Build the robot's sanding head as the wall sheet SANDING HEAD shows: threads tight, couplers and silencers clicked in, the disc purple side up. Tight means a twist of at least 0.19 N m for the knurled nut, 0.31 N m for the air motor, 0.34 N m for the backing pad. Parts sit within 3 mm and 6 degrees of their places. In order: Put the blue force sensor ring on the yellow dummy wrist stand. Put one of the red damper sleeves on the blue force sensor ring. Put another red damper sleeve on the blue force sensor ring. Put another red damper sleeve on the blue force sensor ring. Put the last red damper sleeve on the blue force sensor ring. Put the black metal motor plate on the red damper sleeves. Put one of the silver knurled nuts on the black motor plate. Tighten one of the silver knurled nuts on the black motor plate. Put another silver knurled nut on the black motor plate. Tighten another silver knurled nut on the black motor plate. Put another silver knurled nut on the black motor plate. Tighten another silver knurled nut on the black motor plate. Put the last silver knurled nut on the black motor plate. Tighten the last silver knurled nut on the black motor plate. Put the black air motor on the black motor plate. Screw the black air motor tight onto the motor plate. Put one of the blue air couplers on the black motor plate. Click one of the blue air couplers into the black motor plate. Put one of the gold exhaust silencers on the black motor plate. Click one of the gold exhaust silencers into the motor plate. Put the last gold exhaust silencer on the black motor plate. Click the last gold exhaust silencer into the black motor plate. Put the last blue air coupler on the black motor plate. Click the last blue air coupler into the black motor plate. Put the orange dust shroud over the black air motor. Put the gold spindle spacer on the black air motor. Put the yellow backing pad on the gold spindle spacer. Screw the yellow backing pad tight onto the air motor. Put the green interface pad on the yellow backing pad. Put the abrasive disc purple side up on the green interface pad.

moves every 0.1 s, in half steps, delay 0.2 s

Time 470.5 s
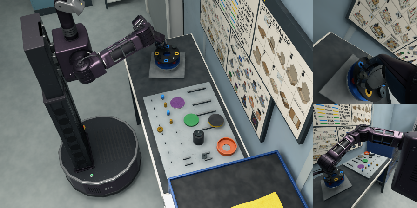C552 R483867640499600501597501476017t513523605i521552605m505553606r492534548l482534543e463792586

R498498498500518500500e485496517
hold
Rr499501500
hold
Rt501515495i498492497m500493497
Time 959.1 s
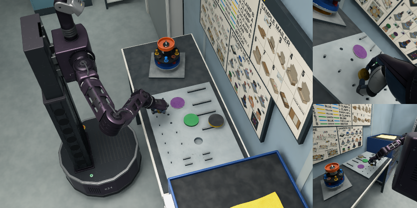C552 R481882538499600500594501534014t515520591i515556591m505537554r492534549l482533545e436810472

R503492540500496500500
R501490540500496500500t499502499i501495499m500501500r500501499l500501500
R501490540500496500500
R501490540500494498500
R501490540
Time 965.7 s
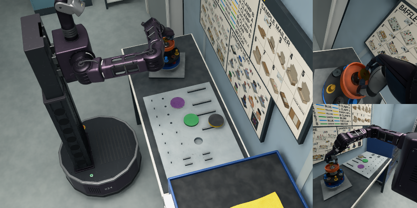C552 R493848629499600503577499563014t514520591i515556592m505537554r492535549l482534544e478797545

hold
R498502502
R498502502
R498502500
Rt501502499i500494498r500501499l500501499
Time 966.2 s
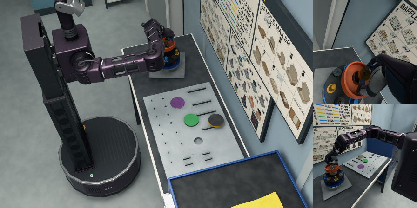C552 R492849629498600503577499563014t514520591i515556592m505537554r492535549l482534544e478798545

hold
hold
R498500502
R498502502
R498504502
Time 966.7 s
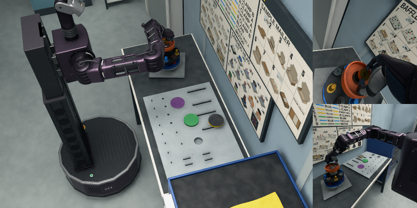C552 R493850629498600503577499563014t515520591i514556592m505537554r492536548l482535543e478798545

R498504502
R498506502
R498506502
R498506500
hold
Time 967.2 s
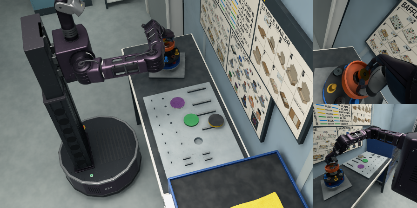C552 R493851629499600503577499563014t515520591i514556592m505537554r492536548l482535543e478799545

R496502500
hold
R498500502
hold
hold
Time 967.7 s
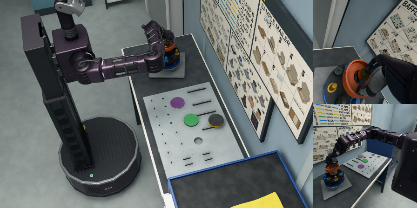C552 R493852629499600503577499563014t515520591i514556592m505537554r492536548l482535543e478799545

hold
Rt499501499i500497499
Rt500500499i500499500
Rt500498500i500502500
Rt500496500i500504500
Rt499491501i499509499m500500502r500500501l500500501
Rt499494500m500499504l500498502
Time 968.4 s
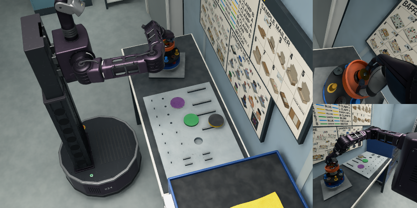C552 R493852629499600503577499563016t515519591i514558592m505537554r492536548l482535543e478799545

Rt499498499i499504499m500500505r500499505l500498505
Rm500500505r500499504
Rm500500504
Rr500500502
Rl500500502
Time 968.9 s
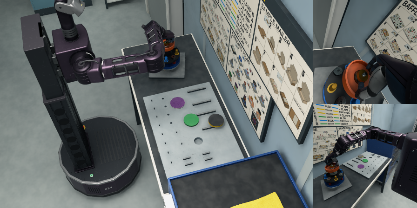C552 R493852629499600503577499563026t514513590i513565591m505537561r492535552l482533548e478799545

Rr500500502
Rr500499502
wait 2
R498490502
R498480500
R498462498
R501450490t500499500i500501500
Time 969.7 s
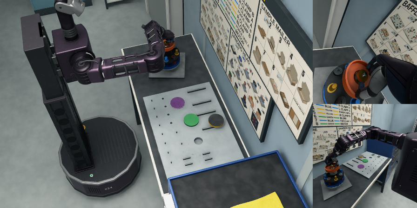C552 R493852629499600503577499563025t513513590i513565591m505537562r492534556l482533550e478799545

R511456467498508500500
R523472442496516500500t500498500i500502500
R532486424496518500500
R535494417496520500500t499498500i499502500
R535500415496520500500e491492435
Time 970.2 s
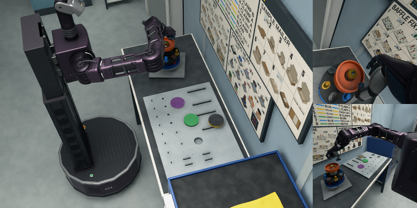C552 R495842623499600502581500559027t514512590i513566591m505537562r492534556l482533550e478794540

R537504417496522498500t499497502i499503502
R539510421498522498500t501497502i500503502
R542520423498524500500t501496503i500505504
R544526425500524500500t500496503
R544526425500524500500t499496504i500504505
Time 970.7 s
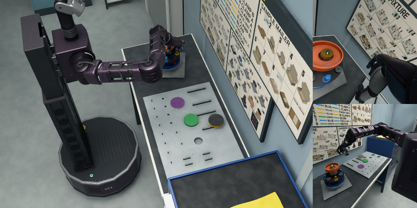C552 R506843599500600500591500542033t513508592i513571593m505537562r492534556l482533550e475794521

R544526423500524500500t499497504i500503504
R544526423498524500500t500497504i500503505
R546526424498524500500t500496505i500503504
R544526425498524500500i500502503
R544526425500524498500t502496505i500503504
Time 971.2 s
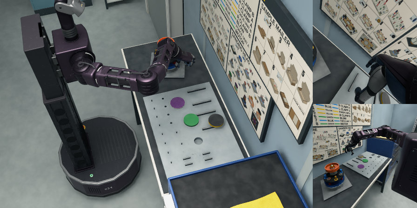C552 R518850579499600500598501521043t513502598i512578601m505537562r492534556l482533550e471799509

R544526423500524498500t500496504i500504503
R544528423500524500500t501496502i500504501e488510475
R546526424498524500500t499496500i500504500
R546526424498524498500t499496500
R546526424500524498500t499495499i500503499
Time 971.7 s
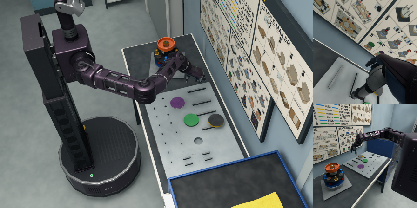C552 R528857561499600500600501503052t513496605i512584605m505537562r492534556l482533550e469802504

R546526424500526500500i501502499
R544526423500524500500
R540532427498518498500
R536538429498510498500i500501500
R531538436500506498500
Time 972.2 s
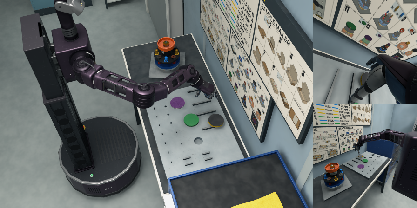C552 R540864541499600501598501481060t512490603i513588604m505537562r492534556l482533550e468805501

R524534446500504498500
R518526457500504500500
R515520465498504500500
R510512477
R505506486
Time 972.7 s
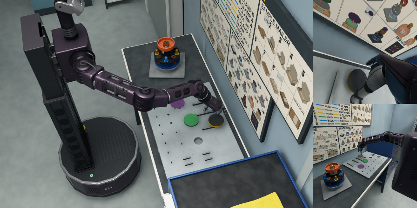C552 R548874525499600501597501475060t512490603i513589604m505537562r492534556l482533550e467811501

R500502494
hold
hold
hold
hold
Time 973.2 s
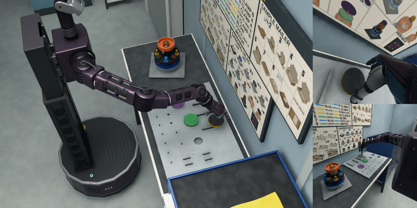C552 R550875522499600500597501474060t512490603i513589604m505537562r492534556l482533550e467812502

hold
R498496502
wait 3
Rm500500501
Ri502500500m500500510
Ri504500500m499508527
Ri506500501m499532539
Rm500550530
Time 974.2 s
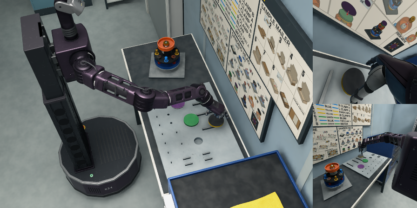C552 R550875522499600500597500474060t512490603i515589604m505537575r492534556l482533550e467811502

Ri503500500m501538514
Ri501500500m501523501
Rm501509500
hold
R496500502m500502500
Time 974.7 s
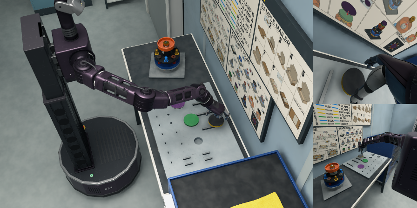C552 R550875522499600500597500474081t512490603i520589604m505588605r492534556l482533550e467811502

R496502502
R496506500
R498510502
R498514502
R496518502
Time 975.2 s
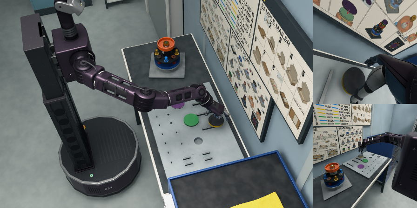C552 R549877522499600500597501474081t512490603i520589604m505589605r492534556l482533550e467812502

R496522502
R496522502
R496520502
R498518502
R498516502
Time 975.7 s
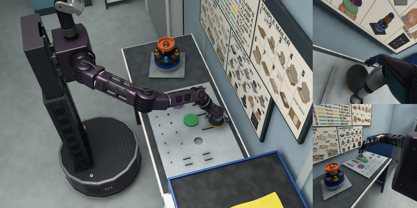C552 R549882522499600500597501474081t512490603i520589604m505590605r492534556l482533550e468815503

R498512502
R498506502
R498504500
hold
hold
